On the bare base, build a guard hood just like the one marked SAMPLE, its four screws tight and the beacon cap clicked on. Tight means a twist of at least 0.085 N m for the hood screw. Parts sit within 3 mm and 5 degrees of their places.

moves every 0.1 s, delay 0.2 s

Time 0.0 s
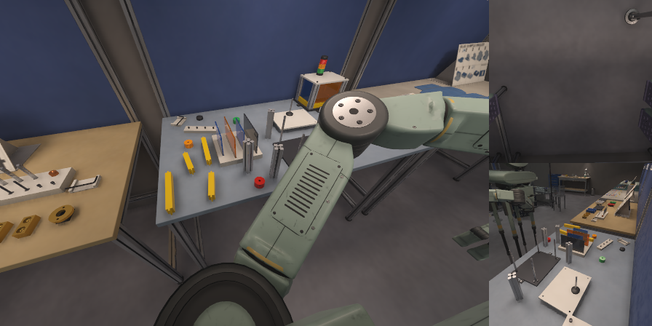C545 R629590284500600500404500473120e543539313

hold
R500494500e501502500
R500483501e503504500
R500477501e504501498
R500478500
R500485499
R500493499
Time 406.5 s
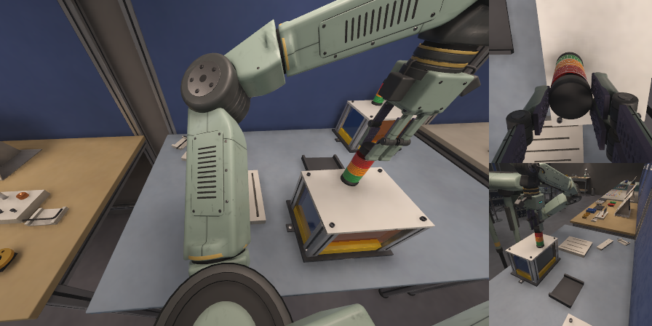C545 R568554319496600499501499400038e488529323

hold
R500502500499500500500
R500504500
R500507500
R500508500
R500508500
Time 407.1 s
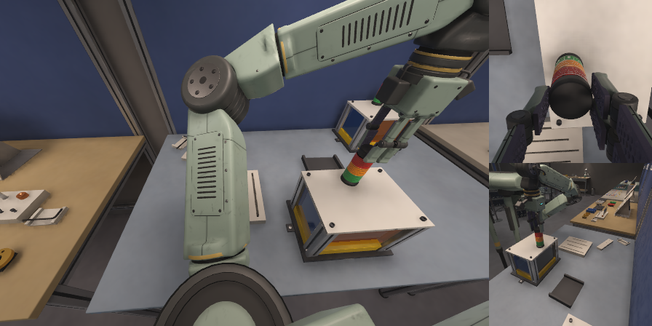C545 R568555319496600498501498400038e487529323

hold
hold
R500502500
R500497500
R500496500
hold
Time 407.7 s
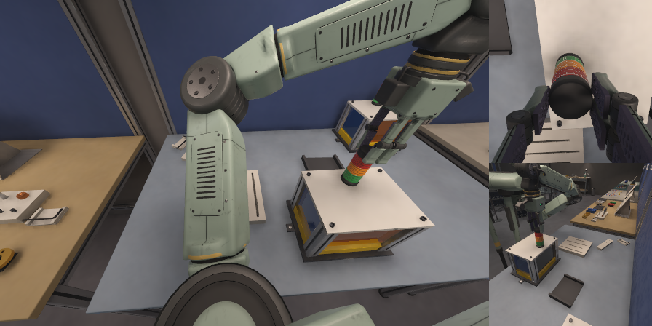C545 R568556319496600498501498400038e487530323

hold
hold
R499496500
R499492500
R500491500
R500492499
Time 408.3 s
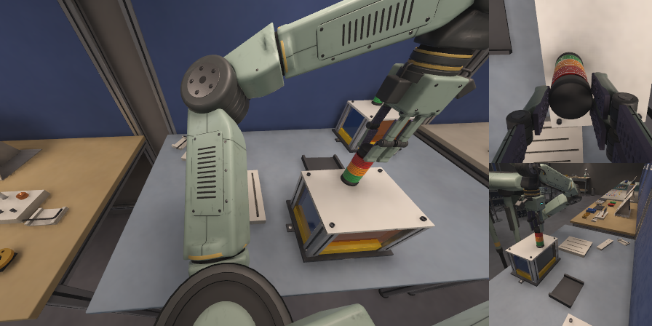C545 R568554319496600498501498400038e487529323

R500495499
hold
hold
hold
R501503501500500501500
R501506501500500502500
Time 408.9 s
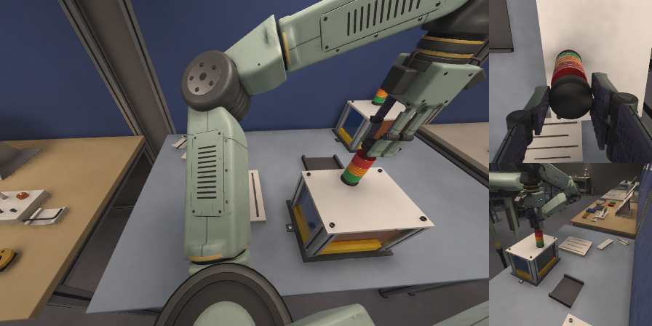C545 R568551319496600498501498400038e488528322

R501509501
R501510500
R501507500
hold
hold
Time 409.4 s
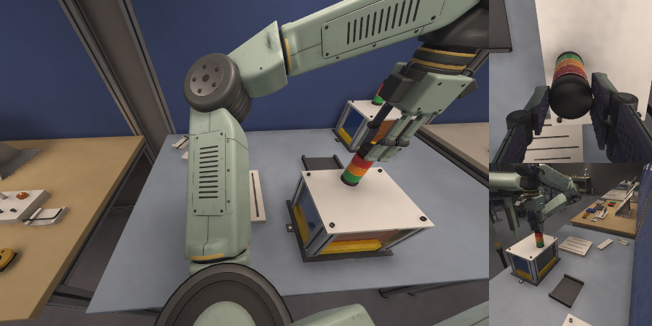C545 R568554319494600498501498400038e489528323

hold
R500502500
R500504500
R500506500
R500509500
R500509500
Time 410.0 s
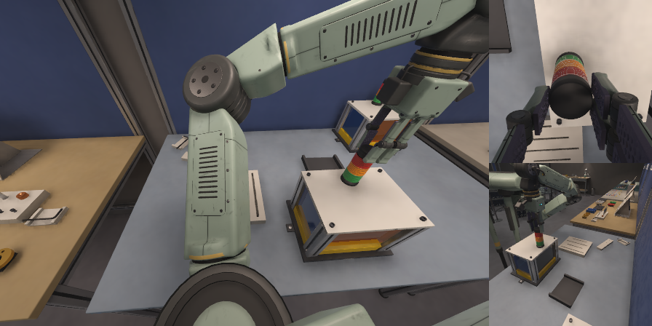C545 R568556319494600498501498400038e488529323

hold
hold
R501502500
R501497501
R501495501
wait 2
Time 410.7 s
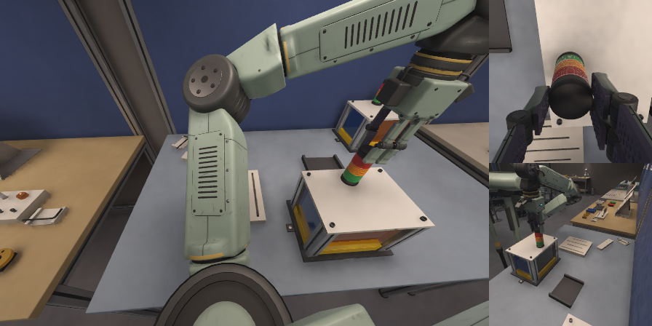C545 R568556319494600498501499400038e488529323

hold
R500497500
R500493500
R500491500
R501492500
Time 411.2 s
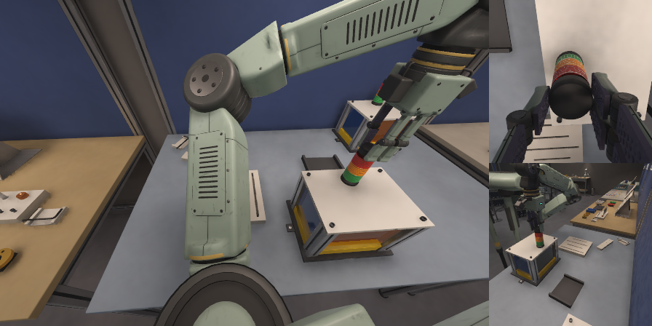C545 R568554319494600498501498400038e488529323

R501495500
hold
hold
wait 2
R499504501500500501500
R499507501
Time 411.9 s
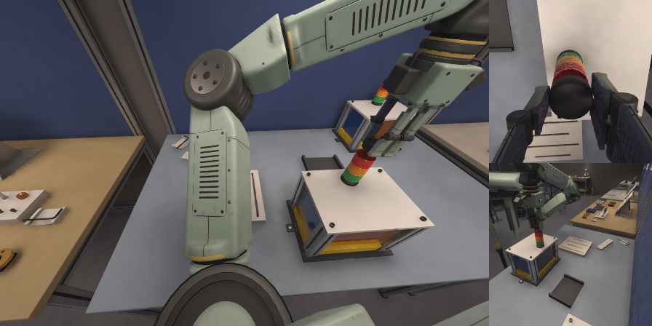C545 R568551319494600498501498400038e489527322

R499509500500500501500
R500509499
R500506499
R500502500
hold
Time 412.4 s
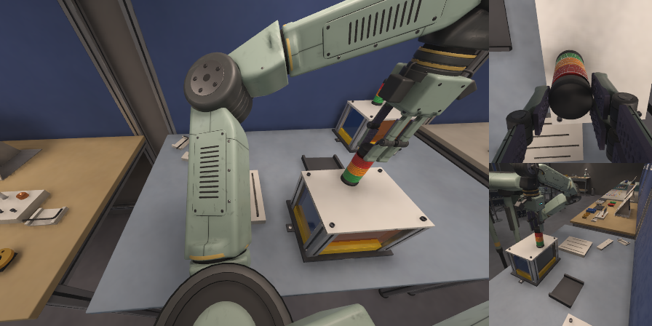C545 R568555319493600498501498400038e489528323

hold
R500502500
R500505500
R501507500
R501509500
R501511500
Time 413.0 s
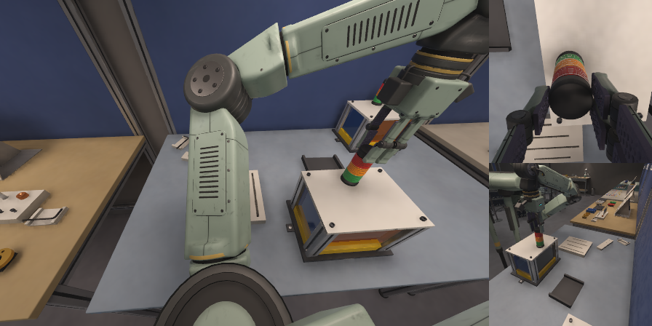C545 R568556319493600498501498400038e489529323

R500512501
R500512501
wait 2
R501507501
R501503501
R501500501
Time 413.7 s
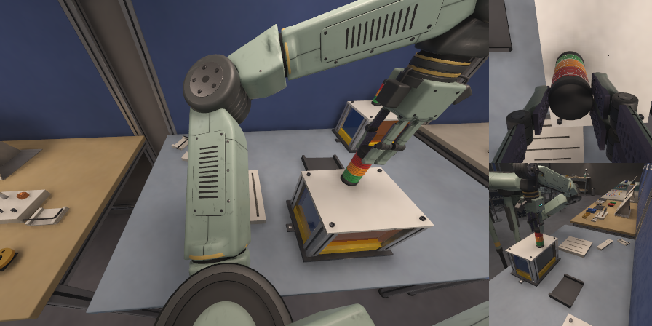C544 R568556320493600499501499400038e488529323

R501498500
hold
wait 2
R500499500
R500498501
hold
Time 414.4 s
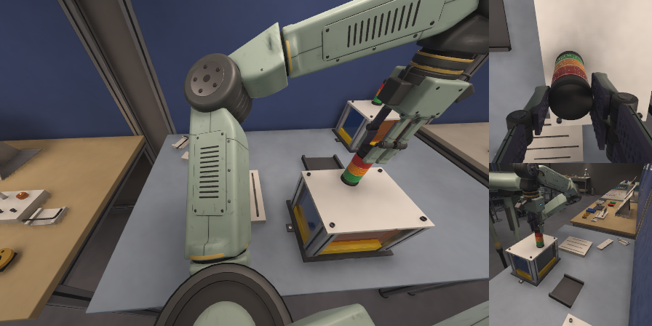C545 R568556319493600498501498400038e489529323

hold
hold
R501501500
R501501500500500500514
R500501500500500500512
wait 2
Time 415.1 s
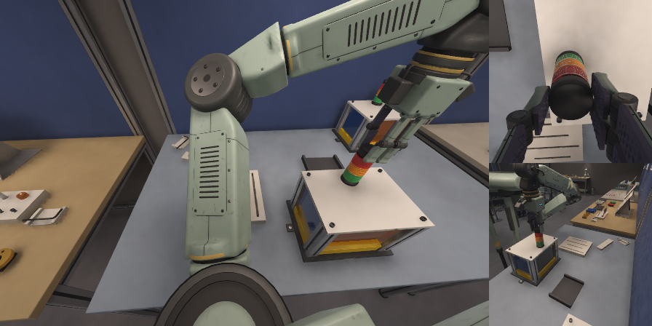C545 R568555319493600498501498400039e489529323

R500500500500500499500
R500500500501500496500
R499500500502500493500
hold
R500500500501500498500
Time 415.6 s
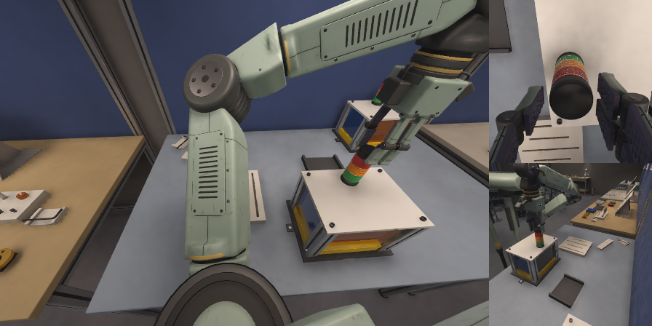C545 R568556319494600498501498400050e488529323

hold
hold
hold
hold
R499499500
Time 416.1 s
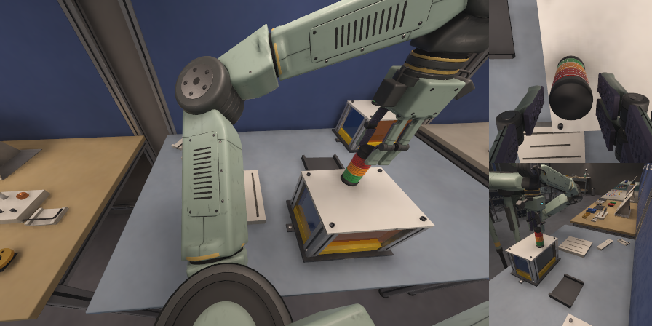C545 R568555319500600500501500400050e485530323

R499498500499500500476
hold
R500499500
hold
hold
hold
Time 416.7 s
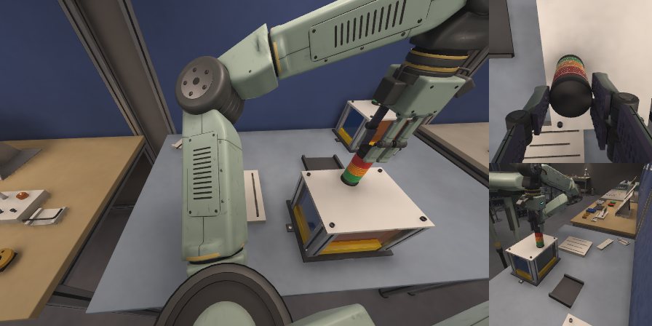C545 R568555319500600499501499400039e485530323

hold
R500497500
R500492500
R500486500
R500482500501500499500
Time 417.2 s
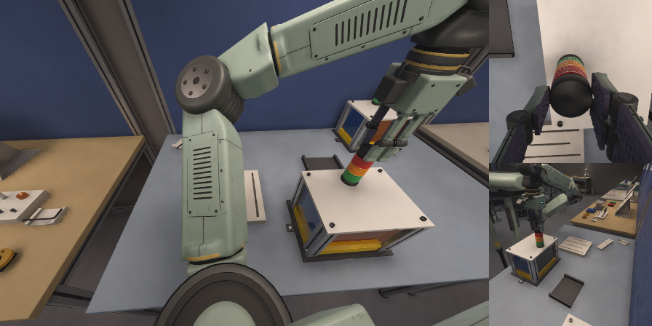C545 R568554319500600499501499400038e485529323

R500479500503500497500
R500478500505500495500
R500481501506500494500e494496496
R500486501506500494500
R500493500504500496500
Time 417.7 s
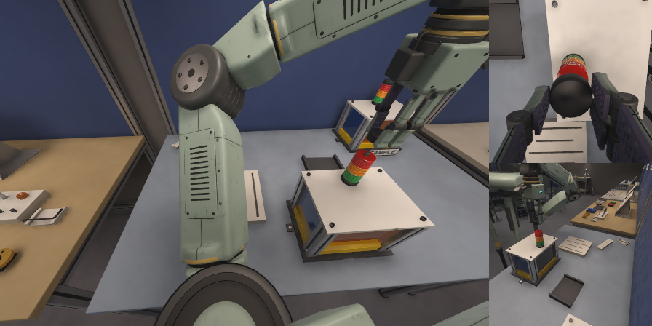C545 R568545319504600503501503400038e485525320

R500499500501500499500
R500506500498500503500
R500512500495500505500
R500517499493500507500
R499518499493500506500
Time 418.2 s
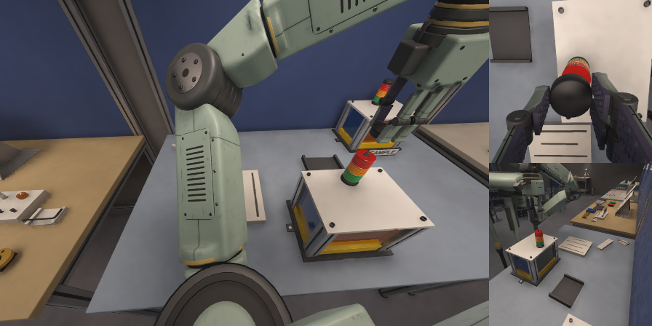C545 R568542319507600507501507400038e484525319

R499515500496500504500
R500511500
R500506500
R500502500
hold
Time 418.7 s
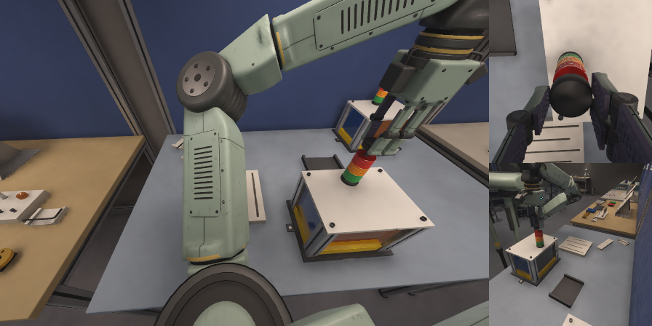C545 R567550319500600499501499400038e486528322

hold
R501503500
R501507500501500499500
R501509500
R500509500
hold
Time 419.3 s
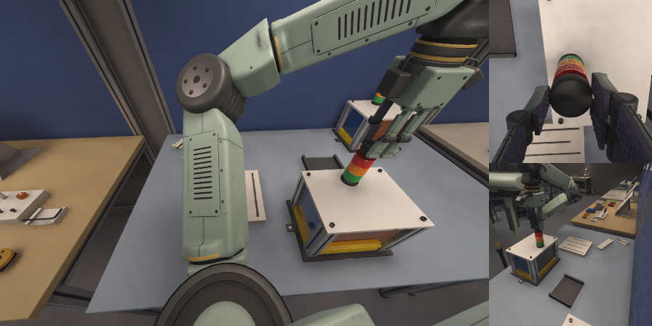C545 R568552319501600500501500400038e486529322

R500502500
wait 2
R500502500
R500504500
R500507500
R501508500
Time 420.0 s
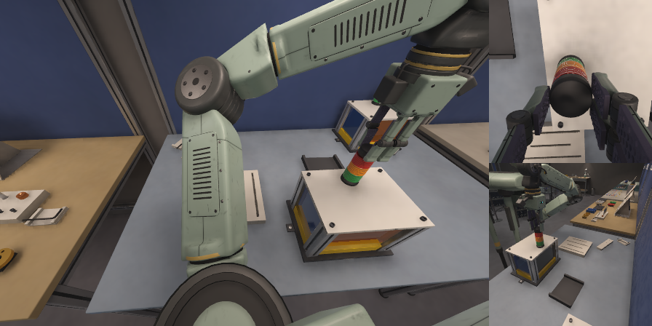C545 R568554319501600500501500400038e485530323

R501508500
R501508500
R501508500499500501500
hold
hold
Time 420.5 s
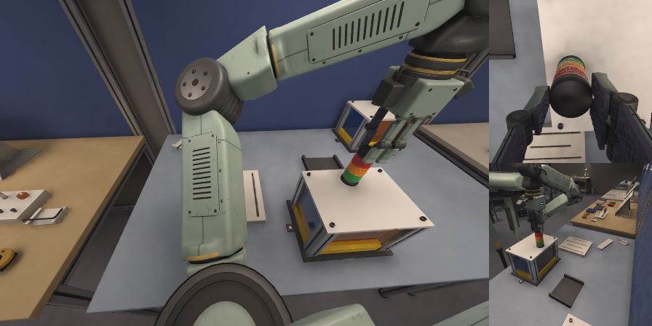C545 R568555319501600501501501400038e485530323

R501506500
R501504500
hold
hold
R501502500
R501501501
hold
hold
R501500500
R501499500
hold
hold
R501501500
R501502500500500500522
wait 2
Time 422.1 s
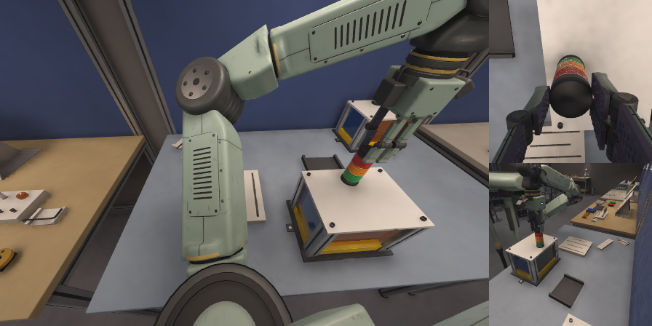C545 R568555319500600500501500400038e485530323

hold
hold
hold
R500498500499500500520
R500487500
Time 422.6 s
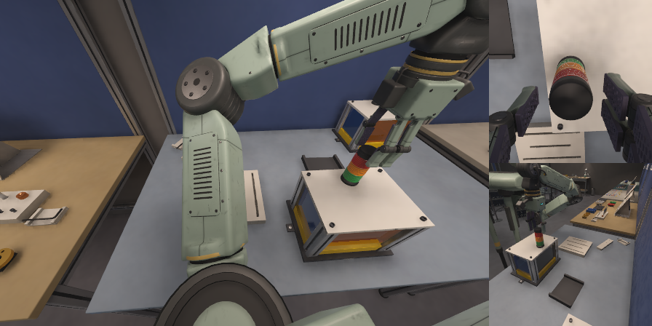C545 R568556319500600500501500400060e485530323

R498477498
R490476490
R481484481
R474491474
R472494471500500500500
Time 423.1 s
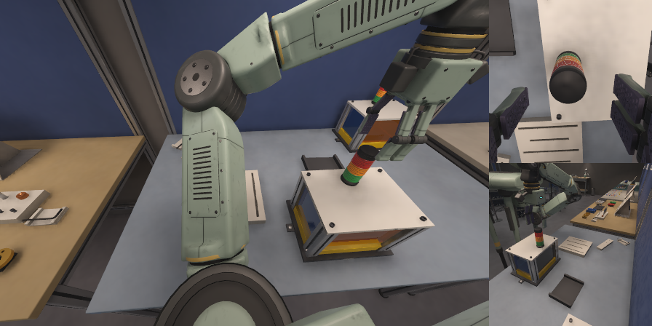C545 R566548318500600499501499400080e485527321

R475495474
R479496479
R487498488
hold
hold
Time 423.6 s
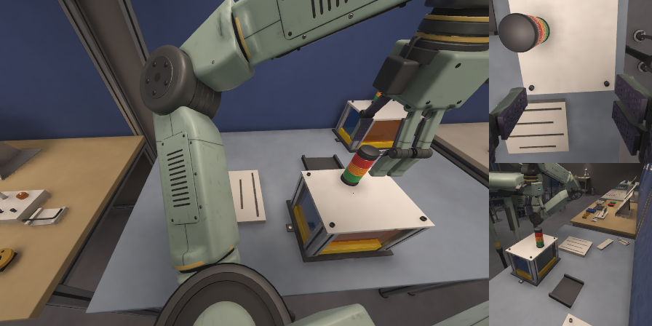C545 R553545304501600500501500400080e474525317

hold
hold
hold
hold
hold
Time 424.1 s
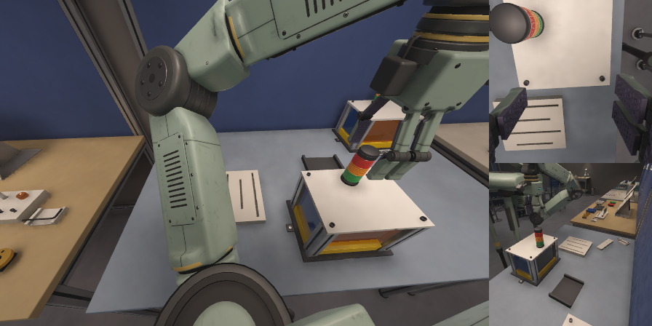C545 R552544303500600500501500400080e473525317

hold
hold
hold
hold
hold
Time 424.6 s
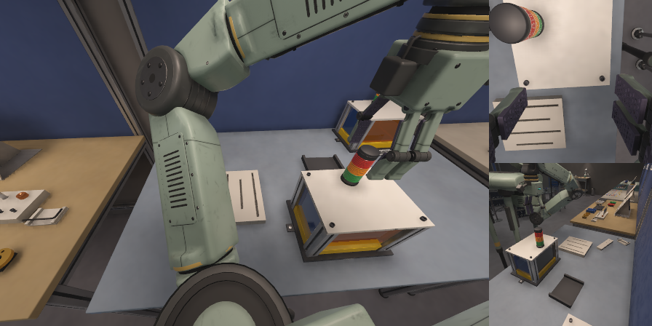C545 R552544303500600499501499400080e473525317

done
